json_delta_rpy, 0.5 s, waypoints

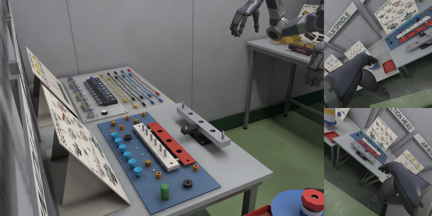R 319 -439 338, 0 0 -100, 100 0 0, 96, tips 15 -12 123, 21 106 124, 4 106 125, -13 107 122, -28 104 102. L 506 20 310, 0 0 -100, -100 0 0, 96, tips 15 12 123, 21 -106 124, 4 -106 125, -13 -107 122, -28 -104 102. Base. Camera 1325 459 625, -47 -76 -45, -84 54 -3

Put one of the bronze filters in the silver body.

{"right": {"position": {"x": -0.5, "y": 110.8, "z": 1.1}, "rotation": {"roll": -0.1, "pitch": 0.0, "yaw": 0.0}}, "left": {"position": {"x": 0.1, "y": 0.2, "z": 0.0}, "rotation": {"roll": -0.1, "pitch": -0.1, "yaw": 0.0}}}
